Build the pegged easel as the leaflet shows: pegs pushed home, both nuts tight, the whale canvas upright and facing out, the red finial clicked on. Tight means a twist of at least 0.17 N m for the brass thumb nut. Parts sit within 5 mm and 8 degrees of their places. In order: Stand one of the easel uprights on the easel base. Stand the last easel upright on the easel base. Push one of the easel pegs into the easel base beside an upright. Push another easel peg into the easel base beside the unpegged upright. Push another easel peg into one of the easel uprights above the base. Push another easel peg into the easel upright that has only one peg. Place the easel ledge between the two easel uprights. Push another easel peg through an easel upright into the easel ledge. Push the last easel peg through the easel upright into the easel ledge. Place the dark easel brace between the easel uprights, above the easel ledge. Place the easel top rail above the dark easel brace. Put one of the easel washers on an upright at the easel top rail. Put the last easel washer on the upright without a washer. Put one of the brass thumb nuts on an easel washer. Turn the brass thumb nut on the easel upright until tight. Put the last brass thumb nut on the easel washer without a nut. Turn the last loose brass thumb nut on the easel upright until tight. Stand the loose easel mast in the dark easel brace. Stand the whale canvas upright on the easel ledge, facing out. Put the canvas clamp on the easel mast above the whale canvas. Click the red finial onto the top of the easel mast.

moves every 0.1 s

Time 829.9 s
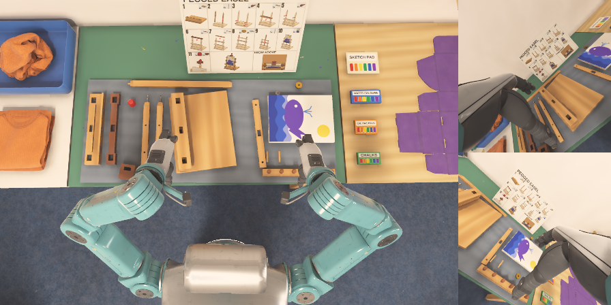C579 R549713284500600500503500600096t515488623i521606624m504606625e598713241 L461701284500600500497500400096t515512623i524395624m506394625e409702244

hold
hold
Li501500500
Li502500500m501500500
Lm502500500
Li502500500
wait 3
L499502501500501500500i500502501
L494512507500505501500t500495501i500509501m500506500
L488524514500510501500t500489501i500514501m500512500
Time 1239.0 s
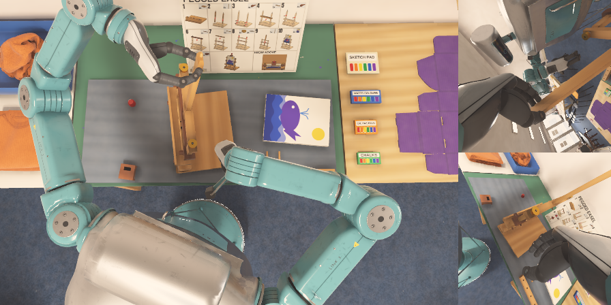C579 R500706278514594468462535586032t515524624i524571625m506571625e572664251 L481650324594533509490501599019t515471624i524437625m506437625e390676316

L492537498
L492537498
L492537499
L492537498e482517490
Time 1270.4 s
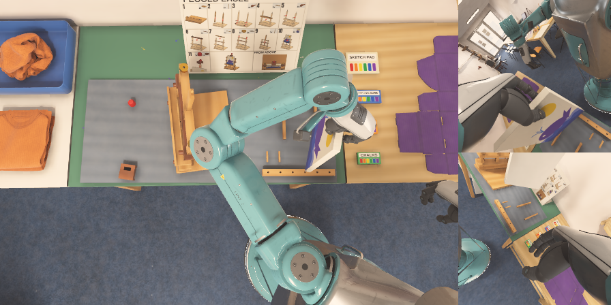C579 R625692252511594467470535589032t515524624i524571625m506571625e691662219 L558660291496600505405494530010t515469625i523443625m501444625e493665287

Re500500500 L507459463500506505500e519464509
L506459463499506506500e520461506
L506460463499505506500e523459504
L505466468500503504500t500467486i497518492m504516491e516464499
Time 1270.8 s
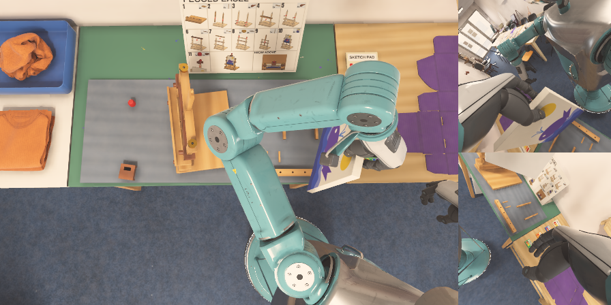C579 R625692252511594467470535589032t515524624i524571625m506571625e691662219 L560643275488599505408487537010t515469625i523444625m501444625e501649290

L503474474e509472496
L501485485e504485497
L500494495m504517490
L500499500
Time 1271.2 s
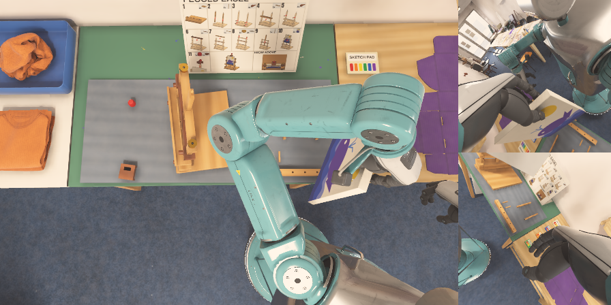C579 R625692252511594467470535589032t515524624i524571625m506571625e691662219 L561638270487599505408486538010t513470625i526446625m505444625e504642289

Lm503516491
Lm498513494
Lt506467486 B500503503
Lt508467486m499516492 B501511512
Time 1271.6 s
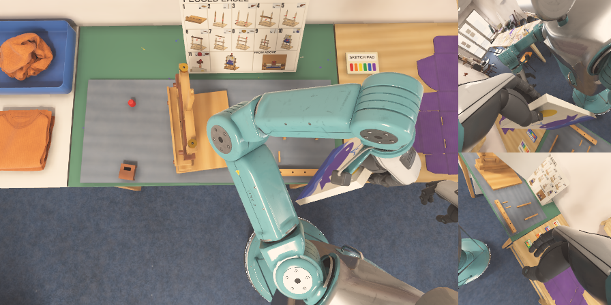C579 R624692252511594467470535589032t515524624i524571625m506571625e690662220 L560638270487599505408486538009t509469624i526448624m507442626e503642289

B502523525
L496500502500500500500 B503535539
Lt510467486i494514493m500518490 B504546551
L497500501 B504554560
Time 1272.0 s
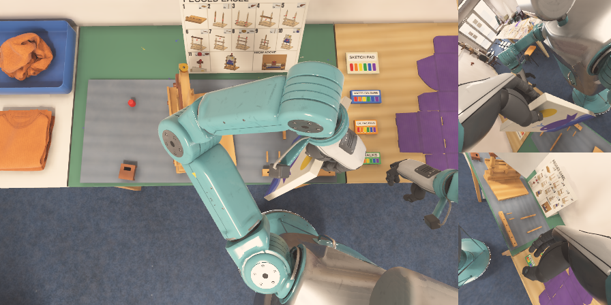C579 R601692267515594469458534584032t515524624i524571625m506571625e674662239 L535638276486599503404486525009t509469624i523447624m506442626e480642287

B504560566
Lt511466486i498514494m499516492 B503563570
B503563571
B503561568
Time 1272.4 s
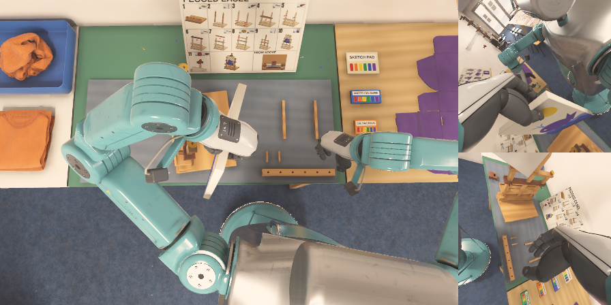C579 R559692283522594473442535573032t515524624i524571625m506571625e637662271 L492638278486599500401486504009t512469625i524446625m509443626e438642278

Li496516492m497515493 B504556563
B503549554
B503539544
Lt509466485i502515493 B502527531
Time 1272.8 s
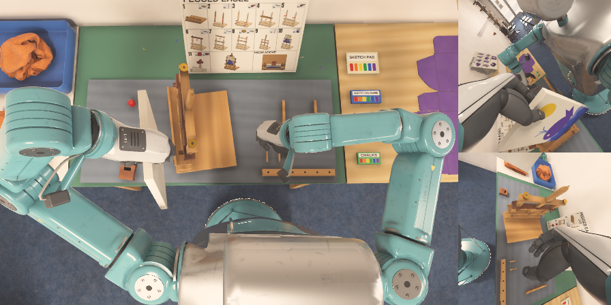C579 R526692289526594477431535564032t515524624i524571625m506571625e603662291 L461638274487599498402487489010t514469625i518444625m507444625e405642264

B502515518
hold
Lt504467486i498518492
hold
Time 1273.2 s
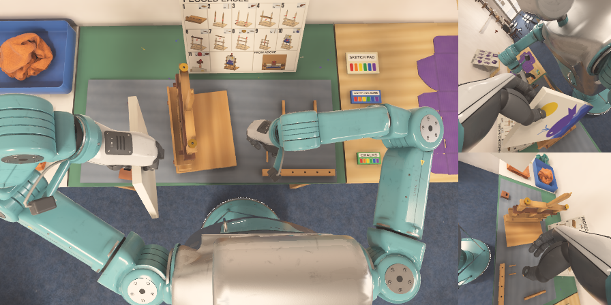C579 R523692289526594477430535562032t515524624i524571625m506571625e596662294 L459638273486599498402486487010t517469625i525444625m508444626e400642261

Lt503467485i495519491
hold
hold
hold
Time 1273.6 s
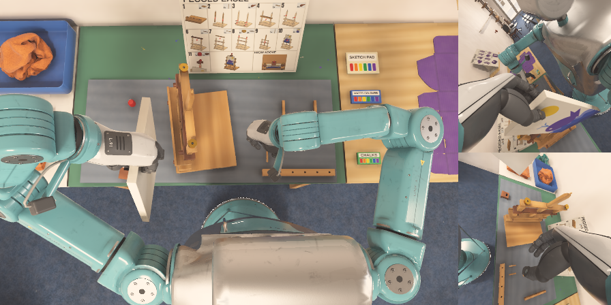C579 R523692289526594477430535562032t515524624i524571625m506571625e597662294 L459638273486599498402486487009t515469625i528447624m508443626e400642261

Lt507466485m497515492
hold
hold
L500509512501499501500
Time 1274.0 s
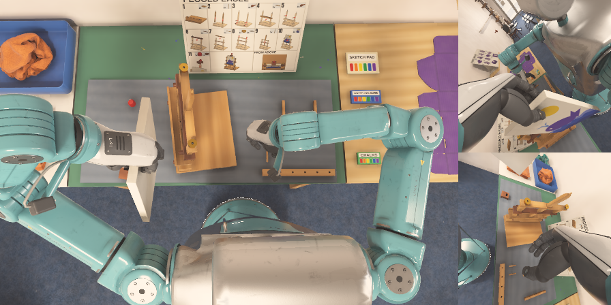C579 R523692289526594477430535562032t515524624i524571625m506571625e597662294 L459638273486599498402486487010t515470625i528447624m508443626e400642261

L500519525501497501500t508465485i492517491
L498525533502495502500
L495527534504493503500
L494528534504492503500i499515493m498512493
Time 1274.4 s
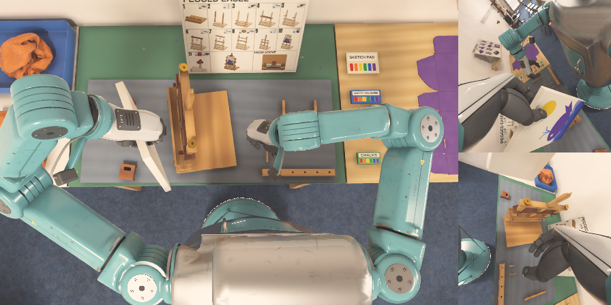C579 R523692290526594477430535562032t515524624i524571625m506571625e597662294 L457649287483599500404483479009t519470625i519445625m507447624e399648262

L494527534504493502500t504465484i501514494m498510494
L494527535503494501500
L493528535502495500500t501466485i499517493
L493528535501496499500t500467486i499519492m500511494e498514501
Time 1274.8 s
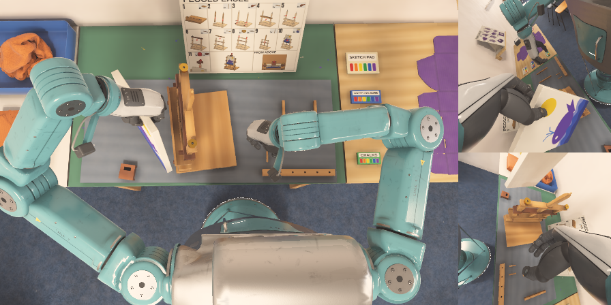C579 R523692289526594477430535562032t515524624i524571625m506571625e597662294 L455659300482598502406483471009t520468624i521442625m505446625e398654263

L494527535500496498500e499512501
L496526536499497496500t499468486
L497526536499499496500t499467486i495520491
L499526537498500495500
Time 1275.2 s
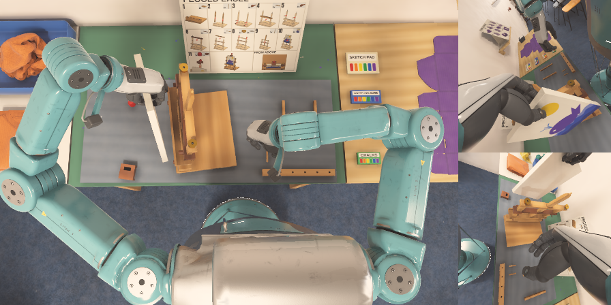C579 R523692289526594477430535562032t515524624i524571625m506571625e597661294 L453672316487599499406488468010t517469625i527445625m508443626e399659265

L502524537498500494500
L506520534497501494500
L508516528497501494500
L506510517t505466485
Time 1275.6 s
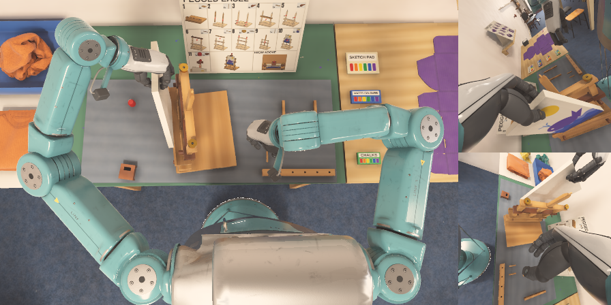C579 R523692290526594477430535562032t515524624i524571625m506571625e597661294 L456680329496600494405495469010t515469625i527447625m508443626e404664272

hold
hold
hold
hold
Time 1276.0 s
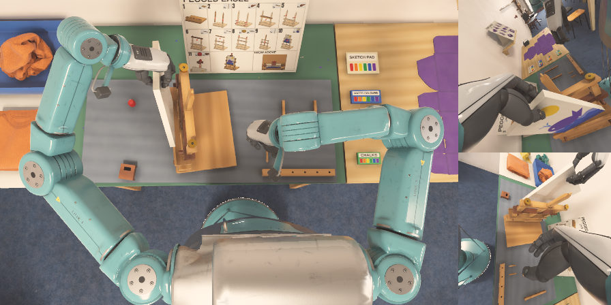C579 R523692289526594477430535562032t515524624i524571625m506571625e597661294 L456681330496600494405495469010t515469625i527447625m508443626e405664273

L502503504501501500500t506466485
L502506507501501499500
L502509507
L501509505501500500500
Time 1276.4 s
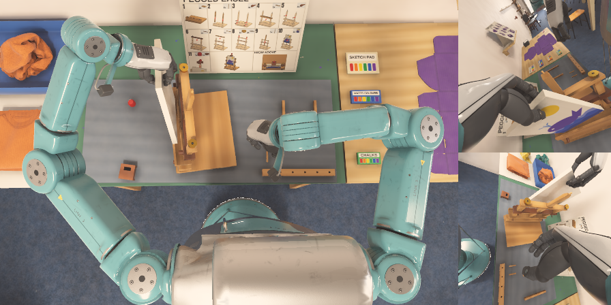C579 R523692289526594477430535562032t515524624i524571625m506571625e597662294 L457684332497600495405496470010t515469625i527447625m508443626e406666274

L500508502
L499506500t507465484i493517491
L499506499
L499506500
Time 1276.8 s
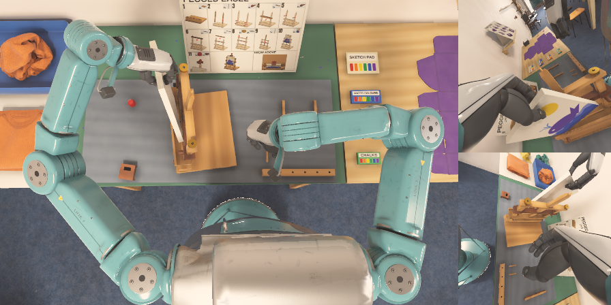C579 R523692289526594477430535562032t515524624i524571625m506571625e597661294 L457686332497600496405496470010t516469625i520445625m508444625e405667273

Lt506466485i499516493
Li500515494
hold
L499505501i498516493
hold
L499504501
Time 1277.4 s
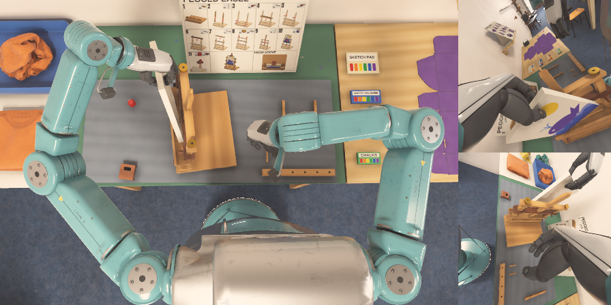C579 R523692289526594477430535562032t515524624i524571625m506571625e597662294 L457686332497600496405496470010t517469625i522444625m508444625e405667273

L499501502
L500498502499500500500t504466485
L500496502499500499500
L500495501
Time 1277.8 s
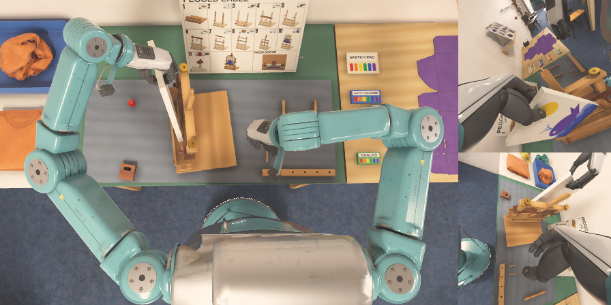C579 R523692290526594477430535562032t515524624i524571625m506571625e597662294 L457685333498600495405497470010t517469625i522444625m508444625e406667274

L500496500
hold
hold
L500499500500501500500t502467485
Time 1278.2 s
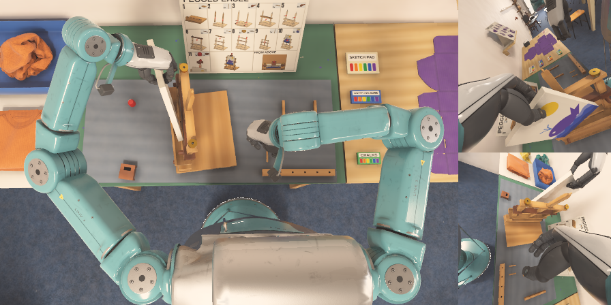C579 R523692289526594477430535562032t515524624i524571625m506571625e597661294 L457685333498600495405497470010t517469625i522444625m508444625e406666274

L499499500500503499500
L499499500499505498500
L499499501499505498500
L499499501499505499500
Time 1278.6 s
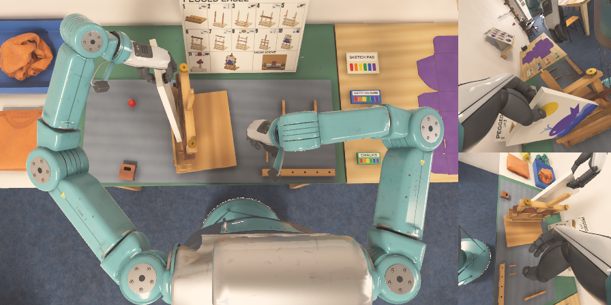C579 R523692289526594477430535562032t515524624i524571625m506571625e597661294 L456684333500600494403498475010t517469625i522444625m508444625e407667275

L499499500499505499500
L499499500500505499500e502495503
L499499501500505499500
L498499501499505499500
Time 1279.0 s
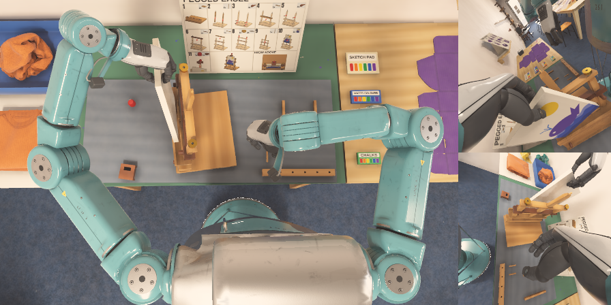C579 R523692289526594477430535562032t515524624i524571625m506571625e597662294 L456684333501600494401500484010t517469625i522444625m508444625e408666276

L499499500499505499500
hold
hold
L499501501t501467486
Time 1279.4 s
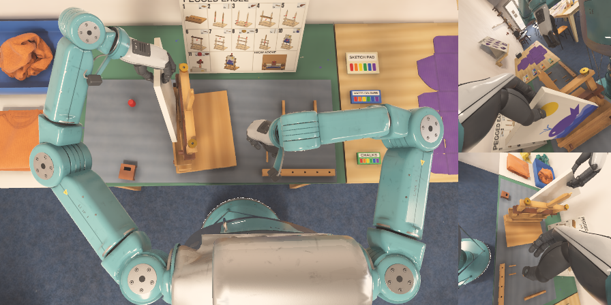C579 R523692289526594477430535562032t515524624i524571625m506571625e597662294 L456684333501600493401500487010t517469625i522444625m508444625e409665277

L499503503
L498505502
L498505501
L498505500
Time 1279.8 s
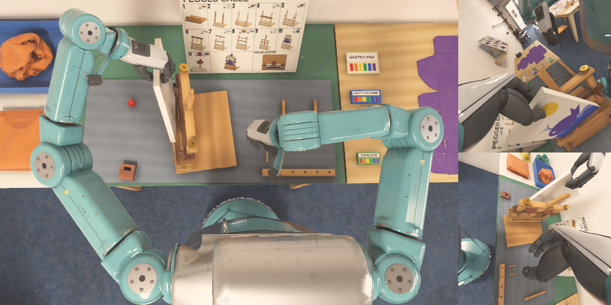C579 R523692289526594477430535562032t515524624i524571625m506571625e597662294 L455686334501600493401500487010t516469625i522444625m508444625e409666277

L499504501
L500503501
L500501500
hold
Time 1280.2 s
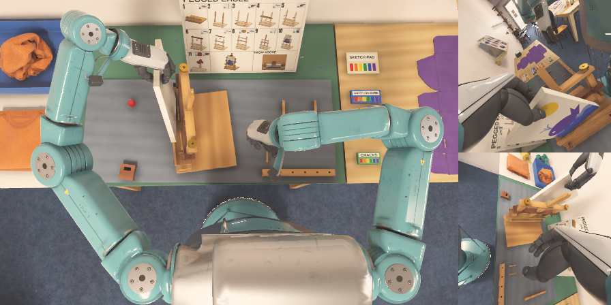C579 R523692289526594477430535562032t515524624i524571625m506571625e597662294 L455687334501600493401500487010t516469625i522444625m508444625e409667277

hold
hold
L502500495502499500500
L504501489505499501500
